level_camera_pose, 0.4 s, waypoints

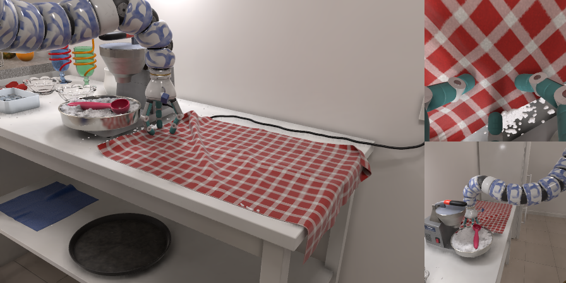R -139 390 1104, 0 100 1, -96 0 27, 52, tips 0 -34 146, 29 17 146, -30 17 147. Camera 406, 1 36 93, 100 -3 0
R465597526500600501404500527052t500500500i500500500m500500500

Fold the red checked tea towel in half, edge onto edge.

R465598526500600501404500527053i501500500m500500501
